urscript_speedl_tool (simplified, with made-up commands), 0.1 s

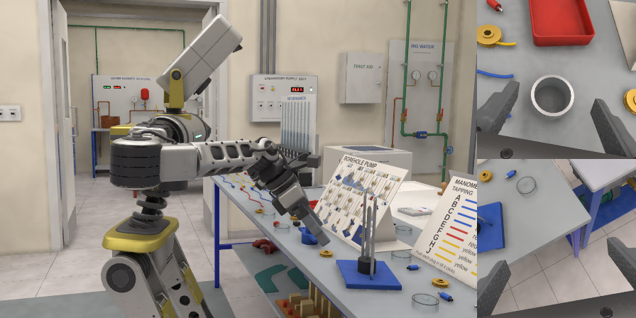R 177 274 887, 62 78 -4, -7 0 -100, 110. L 184 406 1832, 72 69 1, 2 0 -100, 82. Base. Camera 476, 0 13 99, 100 -1 0

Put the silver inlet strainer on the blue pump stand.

right: speedl(in_tool([-0.016, 0.178, 0.041, -0.10, 0.38, 0.09]), a=5)
right: rq_move(0)
left: speedl(in_tool([-0.005, -0.001, 0.003, 0.00, 0.00, 0.00]), a=5)
left: rq_move(65)
set_base([0.000, 0.000, 0.00])
